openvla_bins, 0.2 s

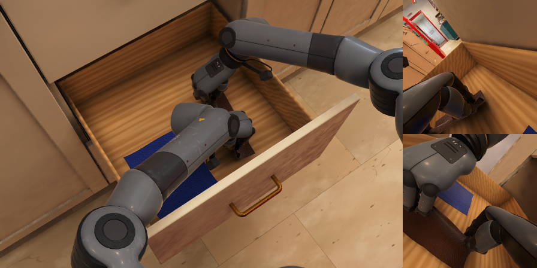R 23 -90 1117, 0 40 92, -91 38 -17, 0, tips 16 38 124, 24 51 125, 6 49 125, -13 48 121. L 84 24 1066, 0 40 92, -90 39 -17, 0, tips 15 -37 124, 24 -49 124, 6 -49 125, -13 -48 121. Camera 1464, 1 -41 -91

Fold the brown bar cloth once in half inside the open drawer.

116 136 134 128 128 128 0 128 128 128 128 128 128 128 128 128 128 128 128 116 136 134 128 128 128 0 128 128 128 128 128 128 128 128 128 128 128 128
